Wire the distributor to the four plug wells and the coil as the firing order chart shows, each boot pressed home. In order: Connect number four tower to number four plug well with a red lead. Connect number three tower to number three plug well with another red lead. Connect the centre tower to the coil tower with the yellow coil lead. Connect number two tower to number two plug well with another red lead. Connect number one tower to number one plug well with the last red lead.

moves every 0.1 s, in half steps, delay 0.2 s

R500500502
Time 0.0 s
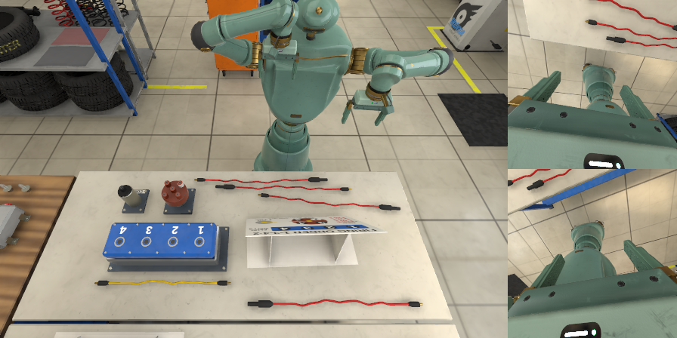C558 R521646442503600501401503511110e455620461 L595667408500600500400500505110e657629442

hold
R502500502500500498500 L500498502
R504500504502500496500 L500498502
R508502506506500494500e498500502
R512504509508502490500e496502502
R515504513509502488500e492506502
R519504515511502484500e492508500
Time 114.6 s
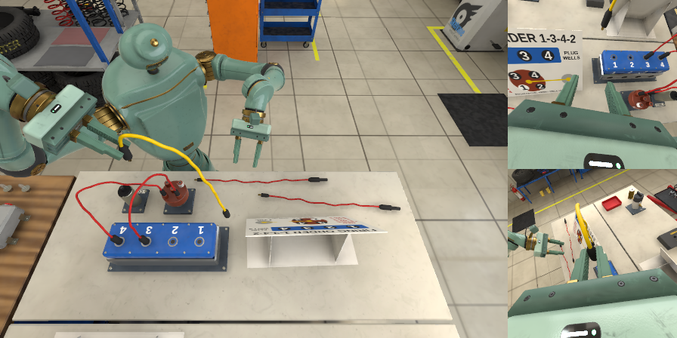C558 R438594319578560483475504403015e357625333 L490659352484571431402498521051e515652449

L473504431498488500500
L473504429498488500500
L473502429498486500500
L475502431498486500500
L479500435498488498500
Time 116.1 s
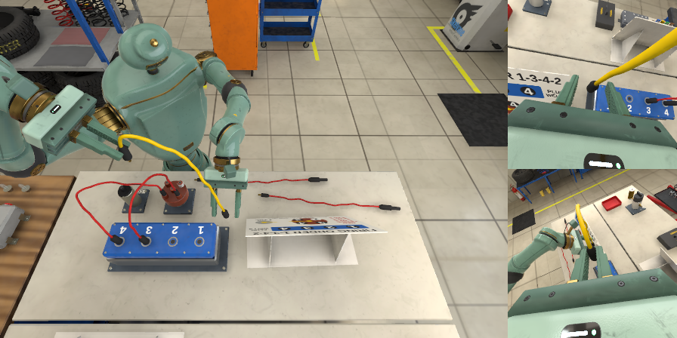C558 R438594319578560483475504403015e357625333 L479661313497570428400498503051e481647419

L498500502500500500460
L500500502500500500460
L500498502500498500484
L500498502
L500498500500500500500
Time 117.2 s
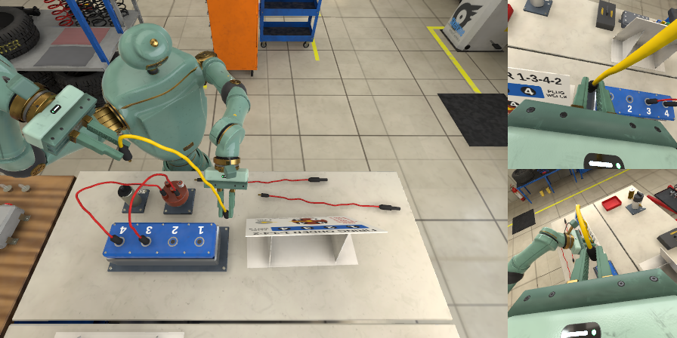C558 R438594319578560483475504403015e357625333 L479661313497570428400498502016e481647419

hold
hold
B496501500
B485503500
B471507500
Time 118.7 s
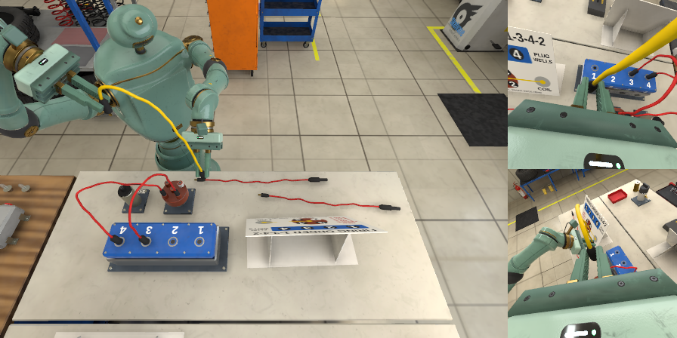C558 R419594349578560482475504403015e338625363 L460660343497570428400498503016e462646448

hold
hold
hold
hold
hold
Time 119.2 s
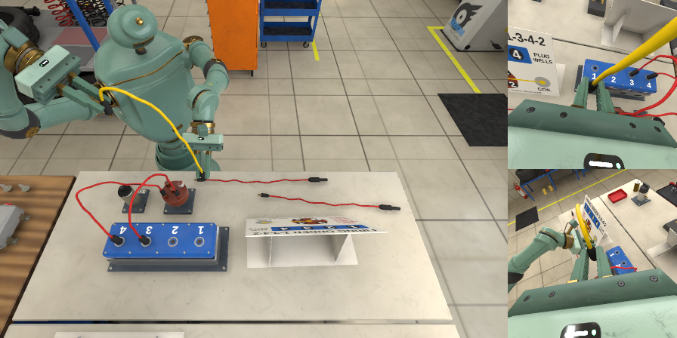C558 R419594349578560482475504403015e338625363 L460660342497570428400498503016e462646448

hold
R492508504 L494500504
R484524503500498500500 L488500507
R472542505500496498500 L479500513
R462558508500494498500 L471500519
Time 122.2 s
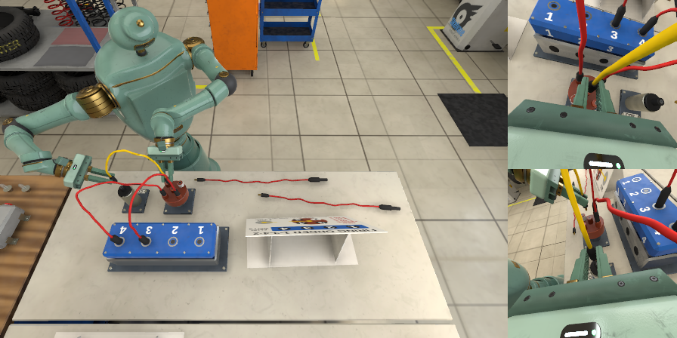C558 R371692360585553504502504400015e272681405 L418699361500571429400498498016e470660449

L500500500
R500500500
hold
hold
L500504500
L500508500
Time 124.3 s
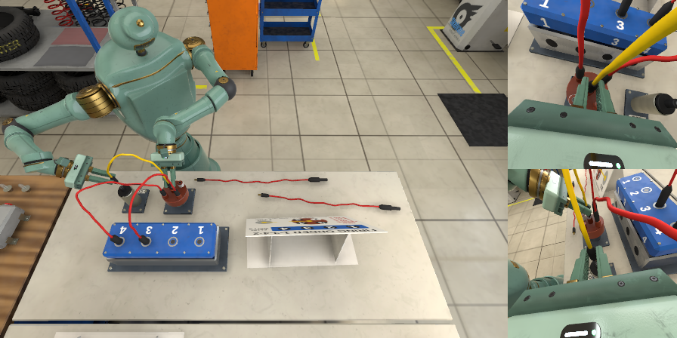C558 R371692360585553503502504400015e272681405 L417708360501571429400498497016e469666449

L500516502
L500518502e496502500
L500522502
L500520502
L500524502
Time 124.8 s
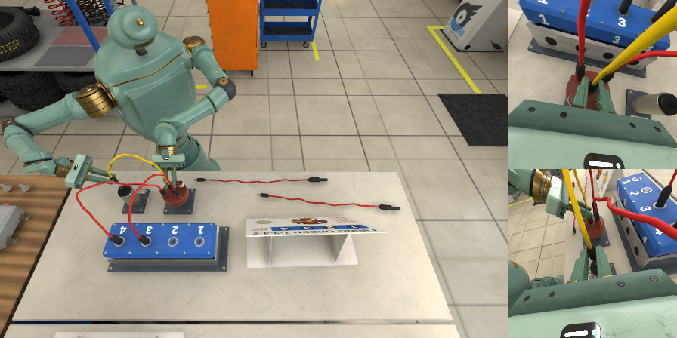C558 R371692360585553503502504400015e272680405 L418710360501570429400498497016e469667449

L500500498500500500500
L500502500504500500500
hold
hold
hold
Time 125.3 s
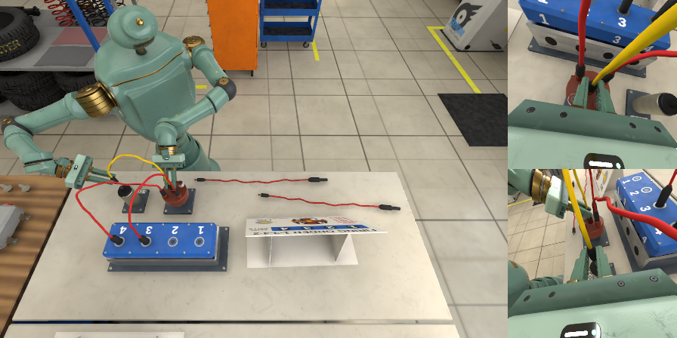C558 R371692360585553503502504400015e271680405 L418710360501570429400498496016e469667449

hold
L500498502502500500500
L500494502
hold
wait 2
R500504500 L498496502
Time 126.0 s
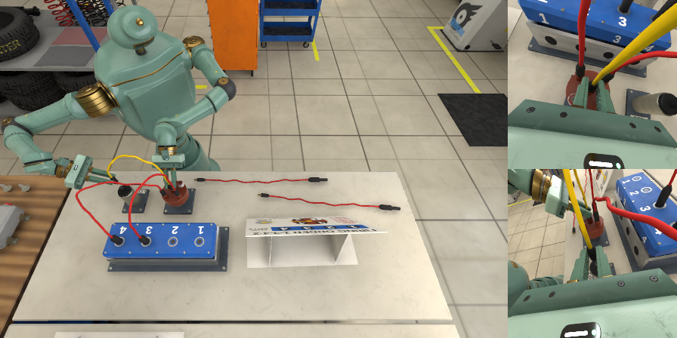C558 R371692360585553504502504400015e271680405 L418710360501571429400498496016e469666449

R502508500500500498500 L500498502
R502510502 L500500502
R502510500498500498500 L500500502500502500515
R502510500 L500500502500500500512
R502510500 L500500502500500500500
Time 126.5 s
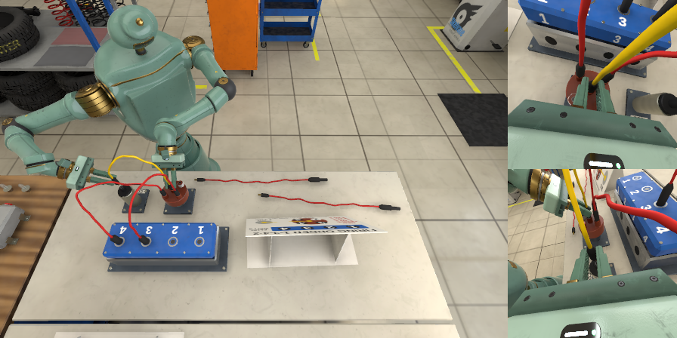C558 R371695359586552503502504400015e272681406 L417710360501571429400498497031e469666449

R502512500500500498500
R502512500
R500510500
R500510502
R500510502
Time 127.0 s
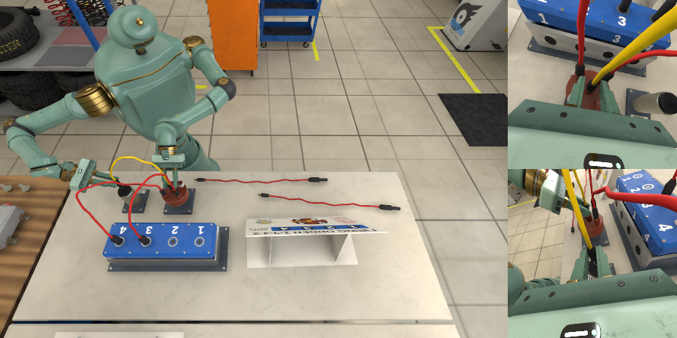C558 R372698359586551503502504400015e272682406 L417710360501571429400498497028e469667449

R500510502
R498510500
R500516500
R500520500
R500524500
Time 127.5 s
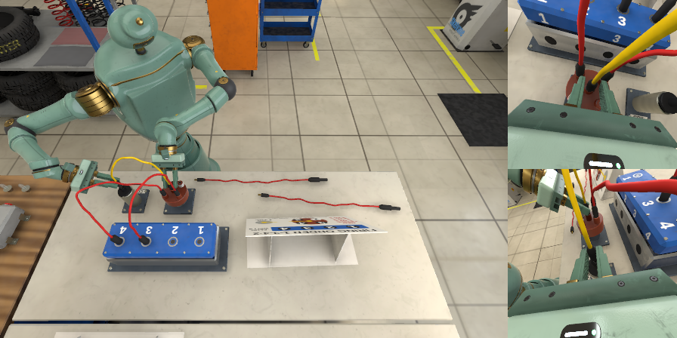C558 R371699359587549503502503400015e272683407 L417710360501571429400498497028e469666449

R500502498502500504500
hold
hold
hold
hold
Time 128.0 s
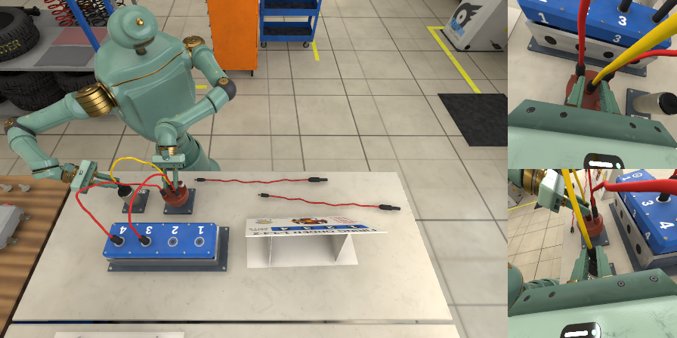C558 R372699359587549503502504400015e272682407 L418710360501571429400498497028e469667449

hold
R500492502500500504500
R500482502
R502480502
R502484502
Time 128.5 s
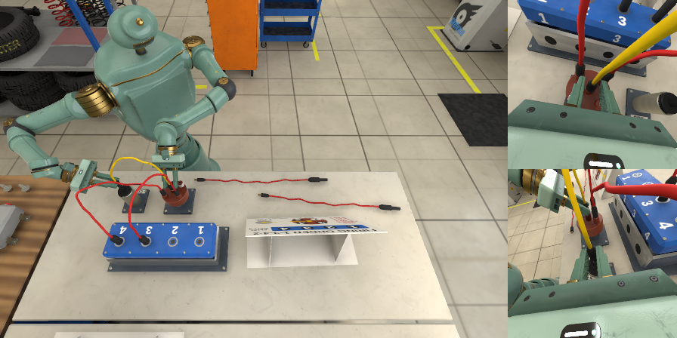C558 R372698359586551503501503400015e271682406 L417710360501571429400498497028e469667449

R500490500
hold
hold
hold
R500502502
R500504500500498502500
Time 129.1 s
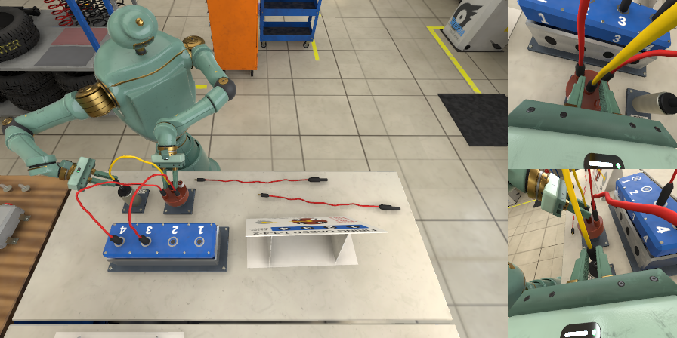C558 R372695359586551503501503400015e271680406 L417710360501571429400498497028e469667449

R498506500
R498508500500498502500
R498508500500500502500
R500508500
R500510502
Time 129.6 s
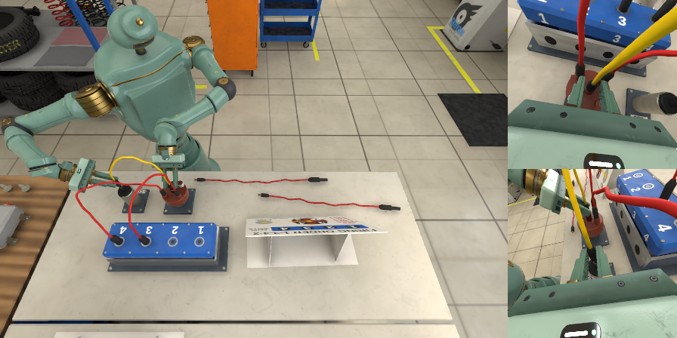C558 R371697359585552504503503400015e272680405 L417710360501571429400498497028e469667449

R500512502
R500512502
R500510500
R500510500
R500512500
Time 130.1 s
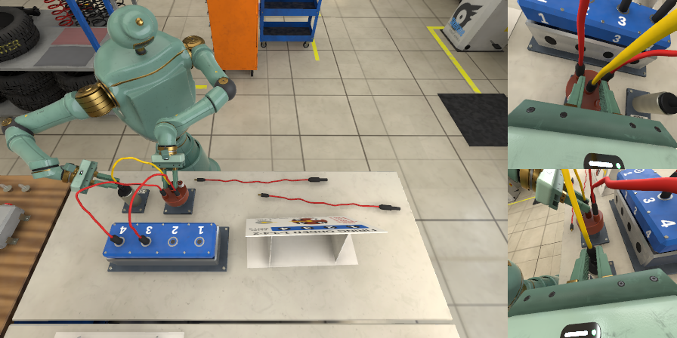C558 R371700359585552504502503400015e271681406 L417710360501571429400498497028e469666449

R500514500
R500516500
R500518500
R500518500
R500518500
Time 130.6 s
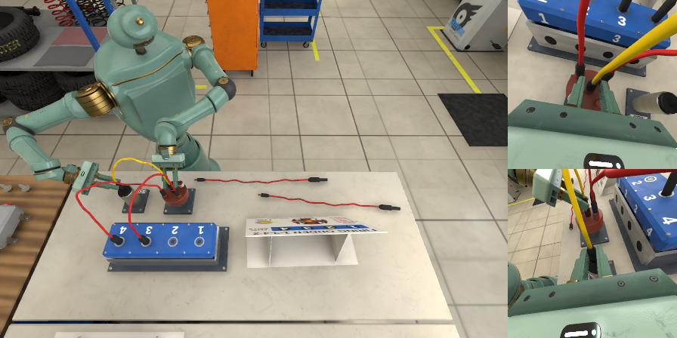C558 R371702359586551503502503400015e271681406 L417710360501571429400498497028e469667449

R500524500
R500500498500500502500
R500500498502498506500
hold
R500500500498502500500
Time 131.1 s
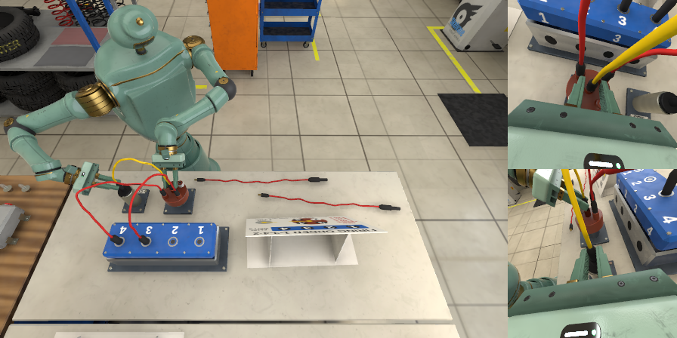C558 R371702359586552505503504400015e271681406 L418711360501571429400498497028e469667449

hold
hold
R500498500500500504500
hold
R500496500
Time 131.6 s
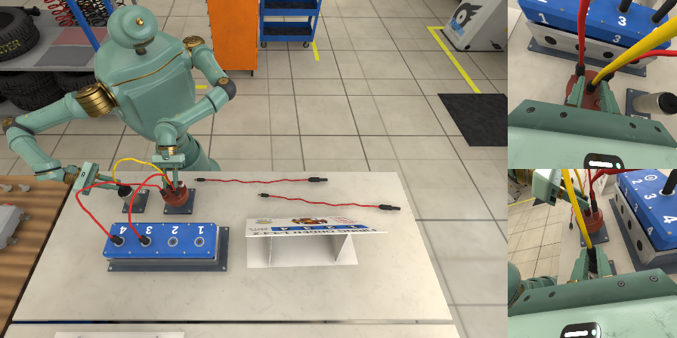C558 R371702359586552504502504400015e271681406 L418710360501571429400498497028e469667449

R500496500500500500500
hold
hold
R500500500
R500502498500500498514
R498504498500500500512
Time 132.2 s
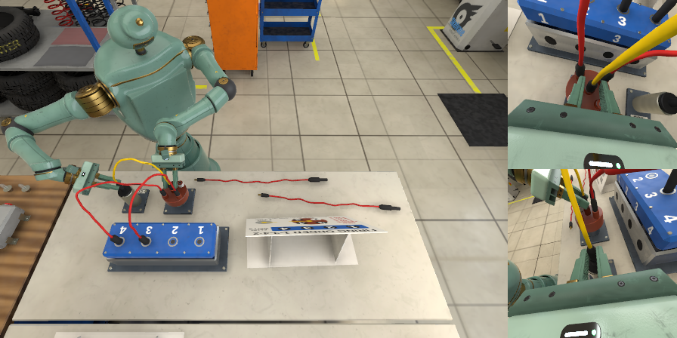C558 R371702359585553504502504400015e271680406 L417710360501571429400498497028e469666449

R498502500
R494496502 L500496506
R488490503 L499490512
R476484503 L499480520
R464480502 L499472526
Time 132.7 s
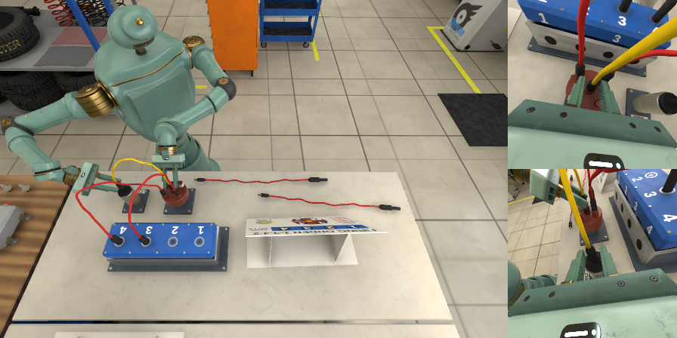C558 R370702359585553504502504400027e271680407 L418710361501571429400498497028e470666449

R456474502500500502500 L500464536
R454470504500500504500 L500456544502502500500
R456468506500502508500 L502448554504502500500
R458468506499504514500 L501442560506504500500
R462470508501504516500e495478514 L503444562506504498500
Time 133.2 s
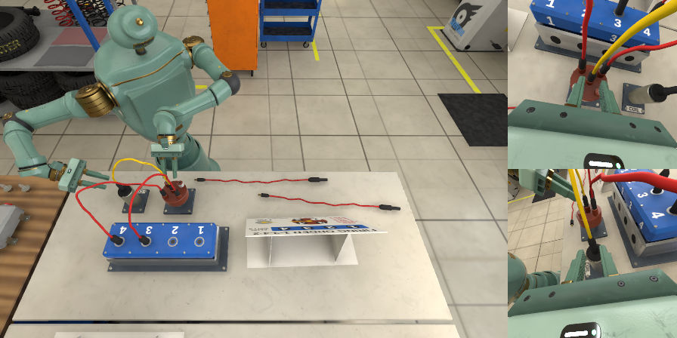C558 R360696359584555503501504400027e269678414 L418701370500571430400498498028e476658454

R470474507501502514511 L503448556506504498517
R478480503500502510500 L502462542506502500500
R486488503500502508500 L501474526
R494494502 L501488514
hold
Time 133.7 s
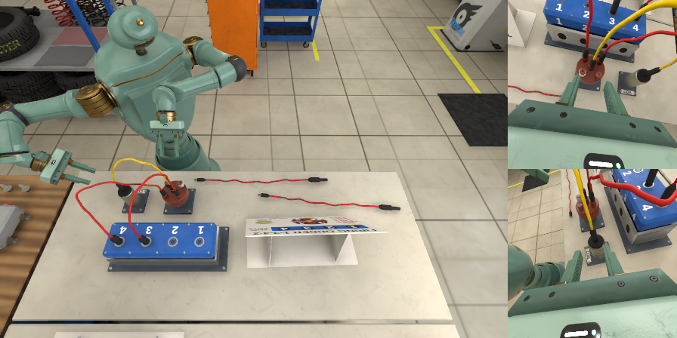C558 R352689361577564501498504400038e268674417 L418688383499574433400499500045e480649459

L500498500502500500500
hold
hold
hold
B501501499
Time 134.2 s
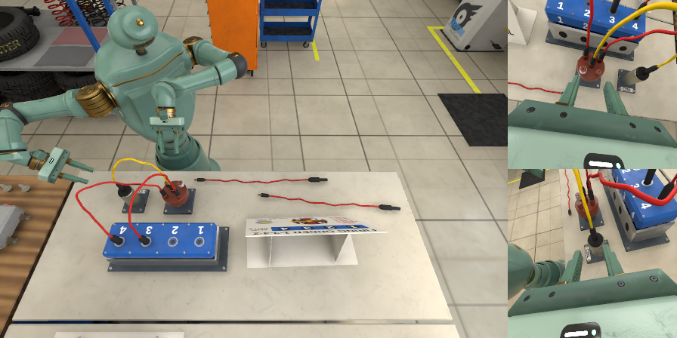C558 R351689361576565501498504400038e268673417 L418687385499575434400498500045e481647460

B502506496
B504512491
B507519486
B509525481
B512531477
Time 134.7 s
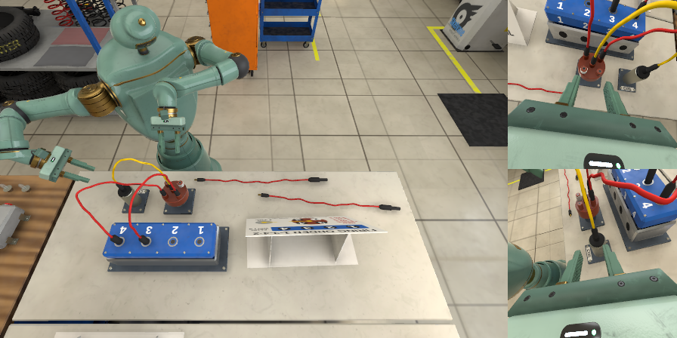C558 R352689363576565499496504400038e269673420 L420687386497575434400499502045e483647460

B514537473
B516542468
B519547465
B521552462
B522557458
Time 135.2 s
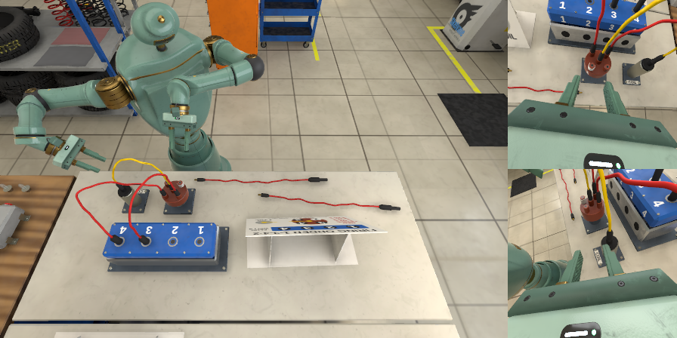C558 R360689375575565491485504401038e285673442 L430687390490575434401499514045e502647456

B523559455
B525562453
B526565452
B527566451
B527567450
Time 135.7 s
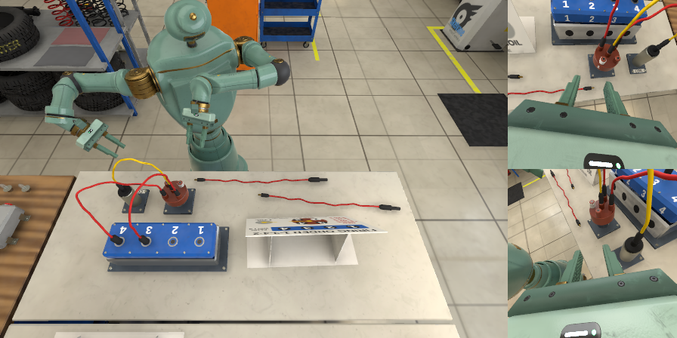C558 R372689390573565479470504405038e305673465 L443687394480575437404499528045e522647450

B527567450
B528568449
B527567450
B526565452
B525563453
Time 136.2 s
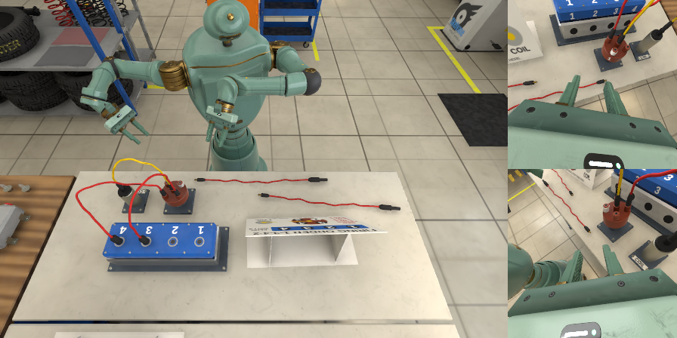C558 R391689406568565466452504412038e339673492 L462687396468575442411499546045e549647436

B524560455
B523557457
B521553461
B519550464
B517544467
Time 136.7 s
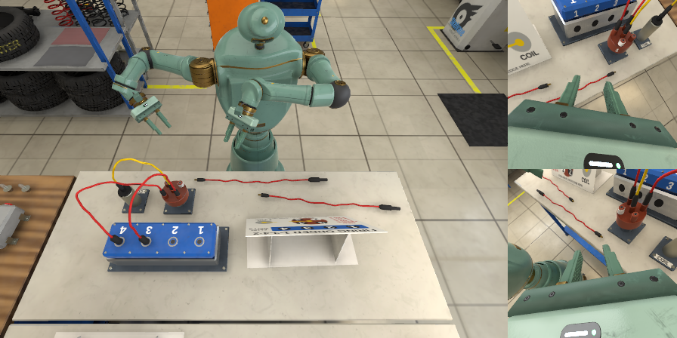C558 R412689417560565454437504422038e380673513 L480687395458575448421499562045e575647417

R498500502 B515539471
B513533475
B510527480
B508522484
B506515489
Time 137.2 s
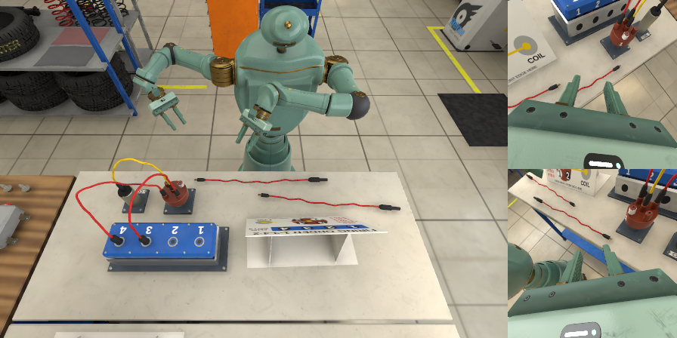C558 R424689422555565448429504429038e403673521 L489687393453575453428498569045e586647405

B503508494
hold
L498500502
hold
hold
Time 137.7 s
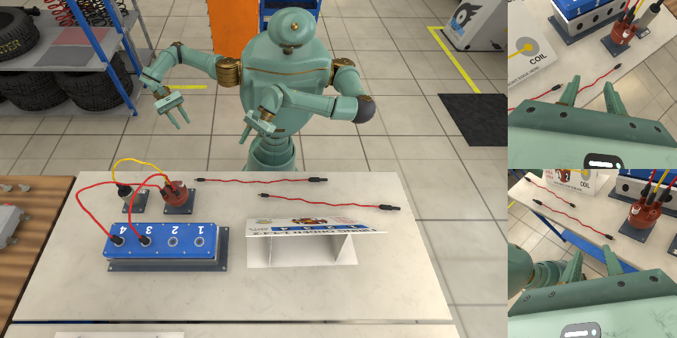C558 R427689423554565447428504431038e408673522 L491687393452575454430499571045e589647402

hold
hold
R508502496502498502500 L514504499502502498500
R521506489506496506500 L530508493506504494500
R537512480511492513500 L557514487511508488500
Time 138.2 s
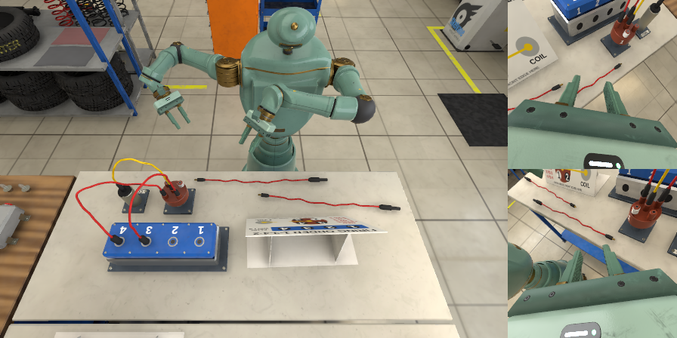C558 R427689423554566447428504430038e407673522 L492687392452575455430499571045e590648402

R549518474517490517500 L579520484515514483500
R559522469519488521500 L597524480519516477500
R564522465521486525500 L607526479521516475500
R564522463521484525500 L609528479519516473500
R566522463519484525500 L611528477519518471500
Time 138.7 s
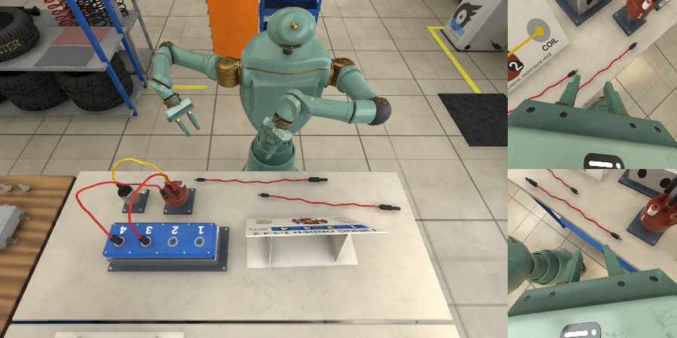C558 R439693416548579462434504425038e400666510 L511691388460586469437499578045e603650402

R564522465519486525500 L609528477519518471500
R562522465519486527500 L611528479517518471500
R562522463517486527500 L611526477515516471500
R564520461517486529500e525522337 L613524475515516471500
R562520463517484529500e543512346 L613524475515518469500
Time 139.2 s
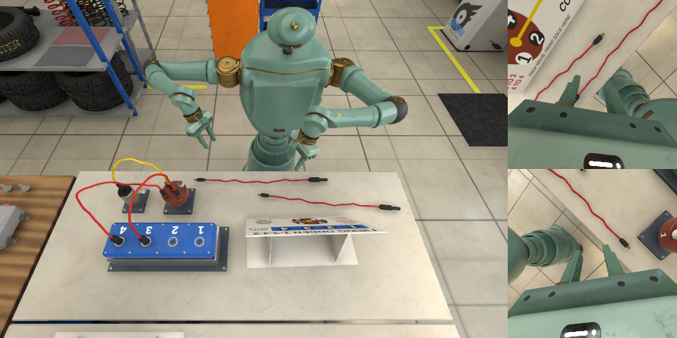C558 R458700404528595486445504416038e393665465 L544699381482598491452500588045e621652407

R562518463515484529500 L615524473513518469500
R562518463513486529500 L613524473511518468500
R562518463513486531500 L613522473510518466500
R560518463513484531500 L613522471510516466500
R560518463513484531500 L613520471508516466500
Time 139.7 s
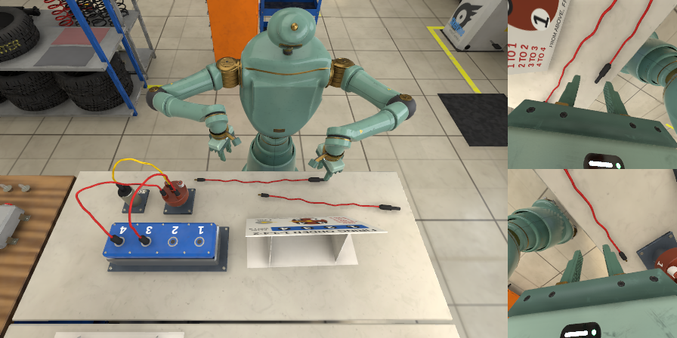C558 R476706393502600502457503410038e410666427 L574705374509600503468500595045e628653410

R560518461511486531500 L615520471508518466500e516514507
R562518461509486530500 L617518471506518466500e518520507
R562516461509484530500 L615520473504518466500
R560516459507484530500 L615520471504518466500
R560516459507484530500 L615518471504518464500
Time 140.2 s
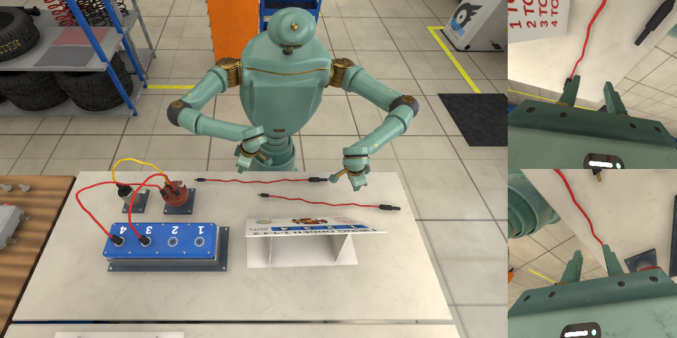C558 R493712382472595511469502405038e438660405 L605710366538592506483501599045e633657412

R560514459507486528500e627484472 L613518471502516464500
R560516459505486528500e629488484 L607518471500516466500
R556520460503486528500e630496494 L601520472499516470500
R545528470501488522500 L583528480499514474500
R531536477501490514500 L561538485497510480500
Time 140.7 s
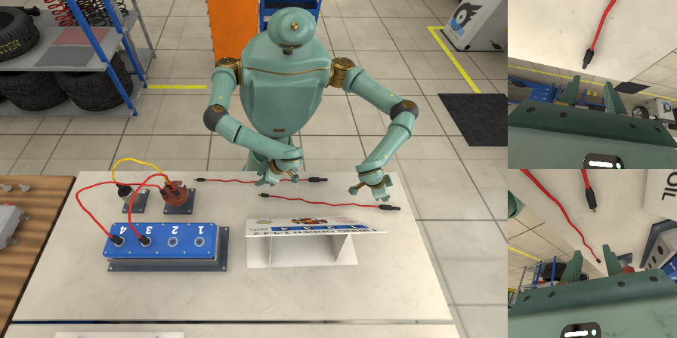C558 R509717371445582511482501402038e473657399 L634716358564577500499501600045e638665415

R517544489502494508500 L532544491497506488500
R506548496 L514544497
R500540500 L504536498498502498500
R498528500 L500526500
R498516500 L498516500
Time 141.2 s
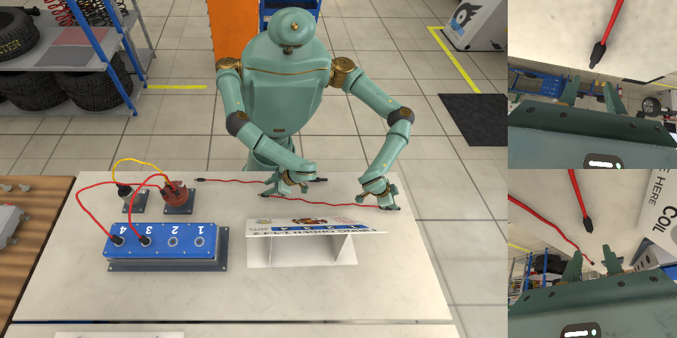C558 R514727368438578510486501401038e485664399 L642726355571571497503502600045e640672416

R500508502
R500502502
hold
L500500502
hold
hold
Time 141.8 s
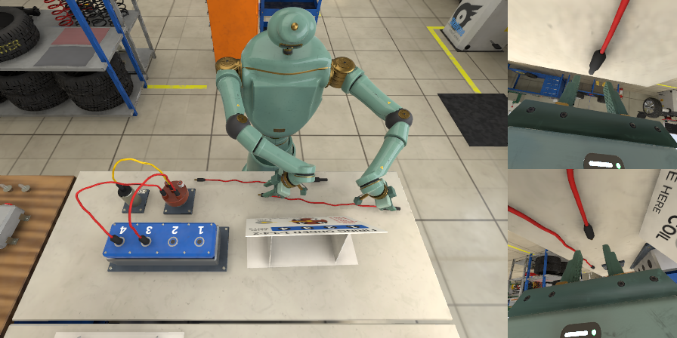C558 R513731368438578509486501401038e485668399 L642729355571571496504502600045e639675416

hold
R498506502 L498506502500502500500
R498514502498500500500 L498514502500504500500
R500526502 L498526502500506500500
R500536500 L500534504500506500500
R500536500 L500536504500504500500
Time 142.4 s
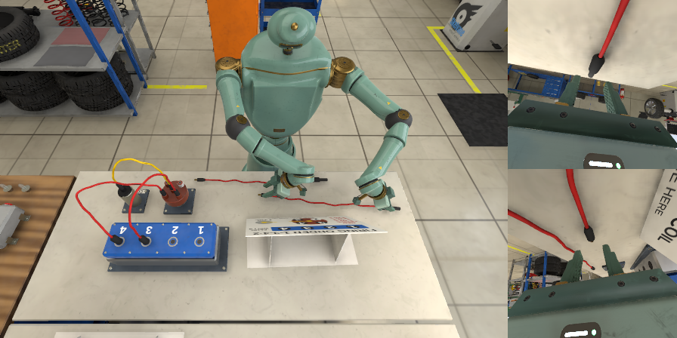C558 R513734368438578509486500401038e484670399 L642732355571570494507502600045e639676416

R500532502 L500532502
R500522502 L498522500
R498512502 L498514502
hold
R500500502
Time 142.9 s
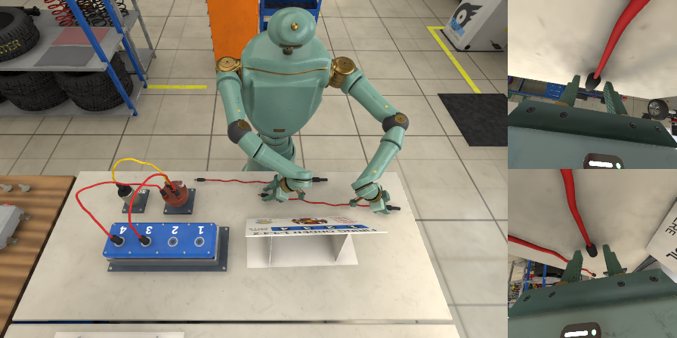C558 R513741368438578509486500401038e485676400 L642740356571570493508502600045e639680417

hold
R500500502500500500462 L500498500500500500460
L500498500500500500460
L498498500500500500460
L498500502500500500490
R500498500 L500498502500500500490
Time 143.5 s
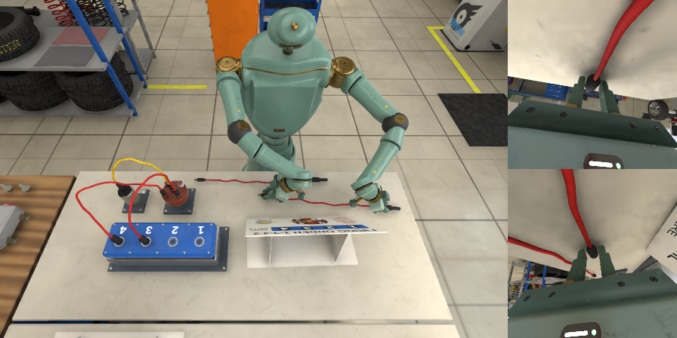C558 R513742368438578509486500401015e485676400 L642740356571570493508502600021e638680416

L500498502500500500490
R500494502 L500494500
R500488502 L500488500
R500472500 L500474502
R500454500 L500456502
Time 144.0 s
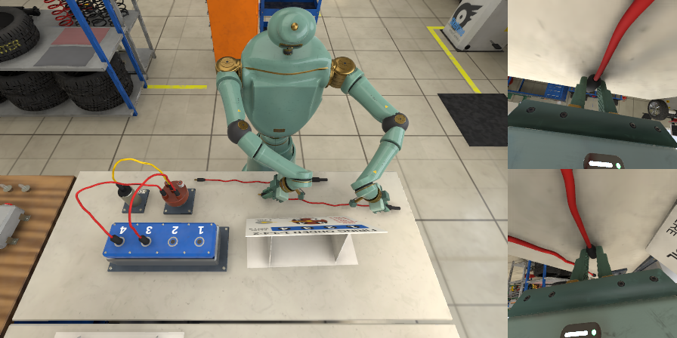C558 R513741368438578509486500401015e485675400 L642740356571571493508502600021e638680417

R500436502 L500436502500498502500
R504422502498500496500 L500420500500496506500
R514414503499502488500 L496414500502492510500
R522414501499502482500 L494412500501486516500
R528416499499502478500e482452503 L494414498501482522500
